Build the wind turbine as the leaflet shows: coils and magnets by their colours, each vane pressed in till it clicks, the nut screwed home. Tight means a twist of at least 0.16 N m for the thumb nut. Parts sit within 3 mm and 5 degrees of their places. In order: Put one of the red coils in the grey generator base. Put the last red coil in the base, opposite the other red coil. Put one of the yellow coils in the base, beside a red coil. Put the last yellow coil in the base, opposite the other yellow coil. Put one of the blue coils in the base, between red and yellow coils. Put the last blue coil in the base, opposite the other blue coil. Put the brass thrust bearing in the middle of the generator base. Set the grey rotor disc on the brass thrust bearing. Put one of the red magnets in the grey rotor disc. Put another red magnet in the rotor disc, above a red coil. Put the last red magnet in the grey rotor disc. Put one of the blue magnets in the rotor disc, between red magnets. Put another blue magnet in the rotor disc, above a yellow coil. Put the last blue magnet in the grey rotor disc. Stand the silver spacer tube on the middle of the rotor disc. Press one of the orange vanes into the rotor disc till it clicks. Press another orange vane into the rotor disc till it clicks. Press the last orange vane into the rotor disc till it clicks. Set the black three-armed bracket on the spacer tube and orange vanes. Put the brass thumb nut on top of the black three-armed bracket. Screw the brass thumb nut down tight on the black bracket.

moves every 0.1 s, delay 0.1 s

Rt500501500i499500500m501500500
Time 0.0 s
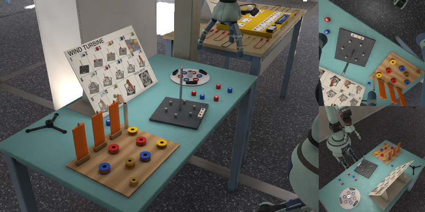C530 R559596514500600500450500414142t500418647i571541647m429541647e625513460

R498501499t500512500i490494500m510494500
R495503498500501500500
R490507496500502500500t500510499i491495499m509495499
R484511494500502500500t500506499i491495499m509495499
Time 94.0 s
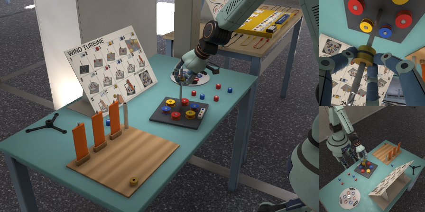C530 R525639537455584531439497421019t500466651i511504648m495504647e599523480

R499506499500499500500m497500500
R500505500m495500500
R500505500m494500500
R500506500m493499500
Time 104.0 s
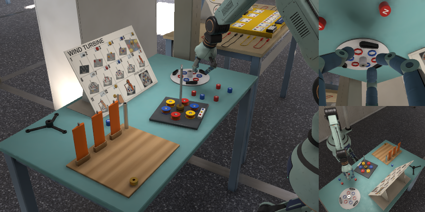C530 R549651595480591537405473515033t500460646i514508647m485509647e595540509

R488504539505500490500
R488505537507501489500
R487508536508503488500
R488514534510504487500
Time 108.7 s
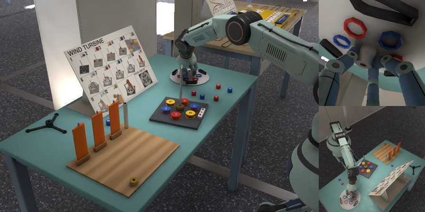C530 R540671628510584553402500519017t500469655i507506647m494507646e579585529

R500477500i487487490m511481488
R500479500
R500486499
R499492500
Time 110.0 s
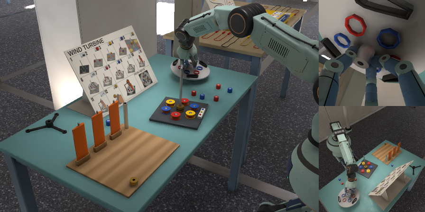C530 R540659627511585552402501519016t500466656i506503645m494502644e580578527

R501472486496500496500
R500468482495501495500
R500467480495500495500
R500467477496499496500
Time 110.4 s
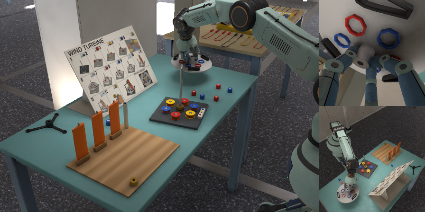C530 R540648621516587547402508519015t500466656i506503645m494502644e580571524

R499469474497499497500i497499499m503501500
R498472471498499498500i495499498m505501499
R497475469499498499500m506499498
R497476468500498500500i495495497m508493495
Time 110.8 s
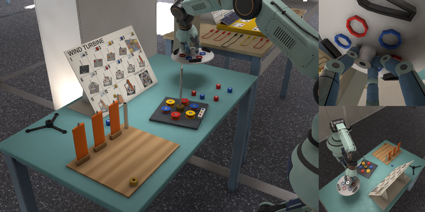C530 R540634610519588544402513516017t500470655i507506646m494507646e581558516

R496476467500497500500i493490494m509487492
R497477467i490486491m511482490
R496478466499498499500
R496478466499497499500i496497498m501495498
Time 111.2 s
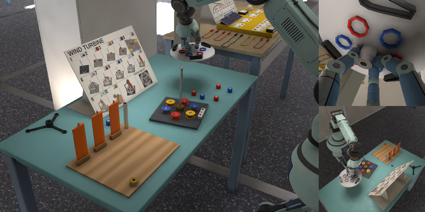C530 R538624596517588545402512513016t500469656i507505646m495506645e584545506

R495478466i494497497m502495497
R494480466500498500500i493497497m502493496
R493483465500497500500i493494496m505488494
R491487464i491490493m507484491
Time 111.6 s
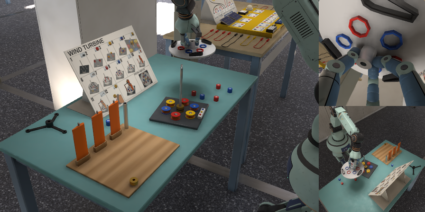C530 R536615581515588546401513509016t500470655i507506646m494507646e587535495

R490490464i495493496m509481489
R488494463
R488496463
R487499463i498498498m503498499
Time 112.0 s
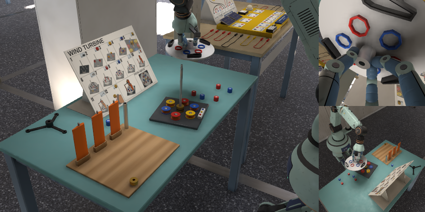C530 R532611565515588546401513507015t500468656i506504646m494504645e589530487

R487500464m505497499
R487501466m507495498
R488502469i495494497m509489495
R491504475i491490495m510484492
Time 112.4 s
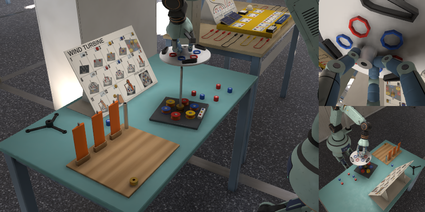C530 R526611549515588546401513507017t500471655i508507646m495508646e589528481

R493506482i488487493m510480489
R495506489
R497504493499500500500
Ri496499497m500499498
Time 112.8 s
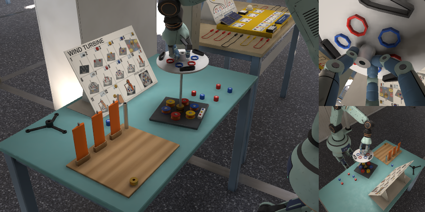C530 R523614540515588546401513507014t500467656i507503646m496503646e587528478

Ri495499495m500499497
R500499500m499498497
Ri493493494m502491495
Ri492488492m505486493
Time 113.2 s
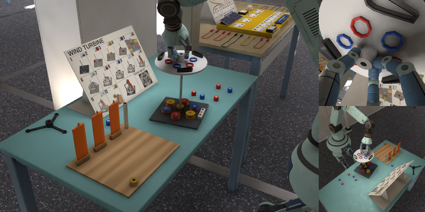C530 R522614540515588545401513507016t500471655i506508645m493508645e587528478

Ri491483491m508482492
hold
hold
hold
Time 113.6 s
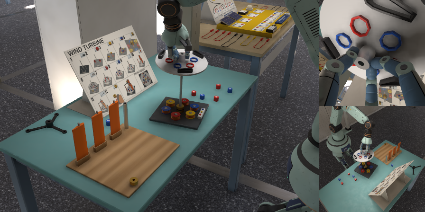C530 R522614539515588545401513507015t500467656i504503644m493502644e587528478

hold
R500499500499500499500
R499499500497500499500
R499500500496500499500
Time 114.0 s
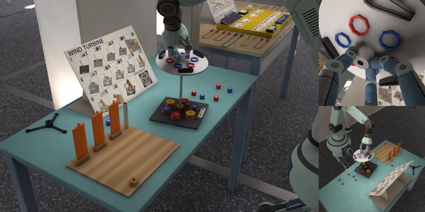C530 R522614540515589544401514507015t500466656i504503644m494502644e587528479

R500500501496500498500
R500500501496500498500i499499500m505501499
R499500500495500498500m507501499
R499500500496500498500i498497500m509500498
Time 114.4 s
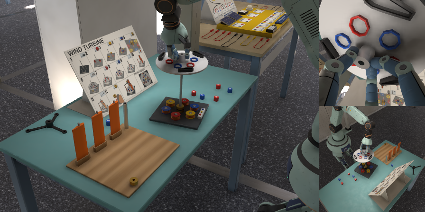C530 R522615540517591538402516506015t500469656i505505645m495506645e586530480

R500500500497500499500i495492497m510492495
R500499500498500499500i492487494m509486493
R500499500i489483490m507481490
hold
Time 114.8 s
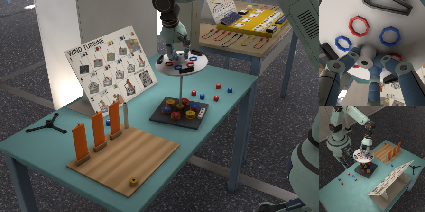C530 R522615540519592534402518505014t500470655i507505647m498506646e584531481

hold
Ri495499496m498498498
Ri494500495
Ri493500494m498497497
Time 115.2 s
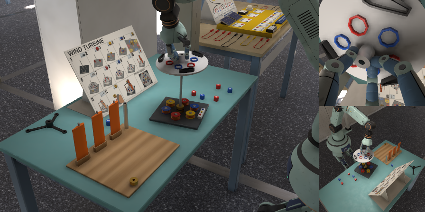C530 R522615540519592534402518505014t500468656i505505645m495505645e584531482

Ri493494494m502492496
R501499500498500501500i494489494m505487495
R502499500497500502500i496484495m508484494
R502499500497500502500
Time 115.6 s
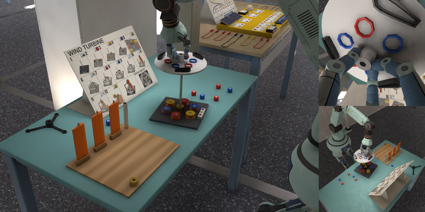C530 R522615540518593532402517505015t500470655i502506643m492505645e585531482

R501500499498500501500
R500501499i501497500m505498498
R500503500i501497500m507498497
R500504500i501495500m508497496
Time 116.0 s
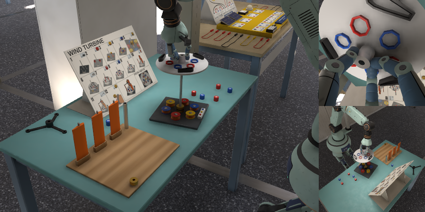C530 R522615539517594530401516505014t500469656i505505645m495505645e585530482

R500504500i498491498m508491494
R500504500i496488496m507487493
R500504500i493486493m505483492
R500504500
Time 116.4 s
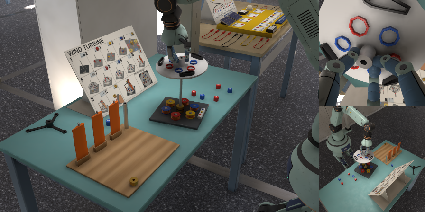C530 R522618539517594530401516505014t500469656i507504646m498505645e585531482

R501505500
R501505500i496499497m498497499
R500499500i494500496
R500499500i493499495m498496498
